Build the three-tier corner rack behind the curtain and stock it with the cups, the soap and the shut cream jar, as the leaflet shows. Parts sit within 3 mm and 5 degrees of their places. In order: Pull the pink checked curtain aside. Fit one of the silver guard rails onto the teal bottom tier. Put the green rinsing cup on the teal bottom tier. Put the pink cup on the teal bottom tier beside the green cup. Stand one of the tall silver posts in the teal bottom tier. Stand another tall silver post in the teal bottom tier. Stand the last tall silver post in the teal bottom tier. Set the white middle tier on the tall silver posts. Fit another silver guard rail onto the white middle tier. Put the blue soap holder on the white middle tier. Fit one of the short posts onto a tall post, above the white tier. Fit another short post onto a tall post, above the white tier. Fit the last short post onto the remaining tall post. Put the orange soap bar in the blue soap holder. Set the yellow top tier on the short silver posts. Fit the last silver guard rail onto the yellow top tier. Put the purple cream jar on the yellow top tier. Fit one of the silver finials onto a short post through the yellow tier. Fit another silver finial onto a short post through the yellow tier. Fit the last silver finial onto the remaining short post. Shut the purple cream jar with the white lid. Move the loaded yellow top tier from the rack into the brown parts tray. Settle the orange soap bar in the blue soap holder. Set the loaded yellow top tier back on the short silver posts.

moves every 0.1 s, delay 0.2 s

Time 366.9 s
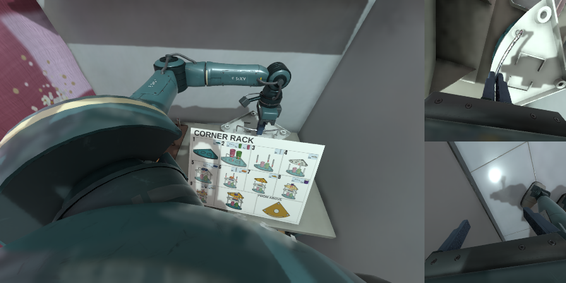C545 R559735156503600498406503535110e546605155 L547593354499600500512500599004e472538355 E552546

L500504499
L500503499
L500503499
L500503499
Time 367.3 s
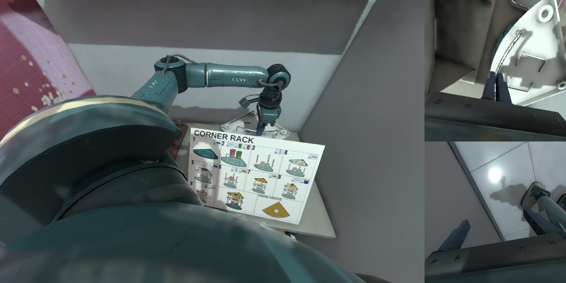C545 R559735156503600498406503535110e546605155 L547594354499600501512500599004e472538355 E552546

L500503499
L500504499
L500504499
L500504500
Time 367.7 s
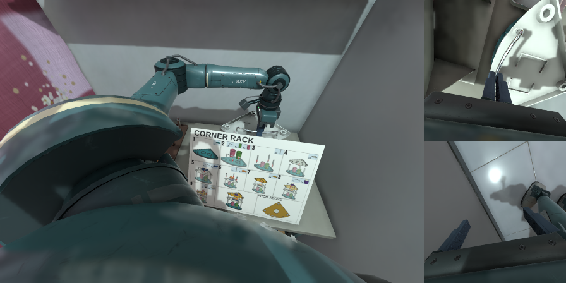C545 R559735156503600498406503535110e546605155 L547595354499600501512499599004e472539355 E552546

L500504501
L500500500
hold
hold
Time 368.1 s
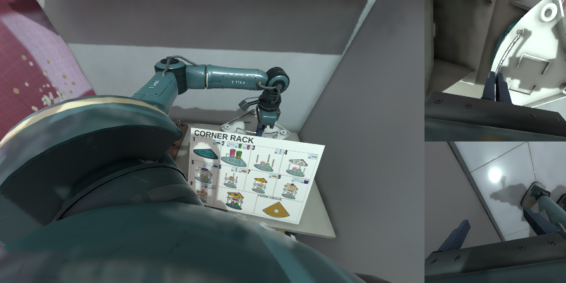C545 R559735156503600498406503535110e546605155 L547596354499600500512500599004e472539355 E552546

hold
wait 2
L500500500500500500528
hold
hold
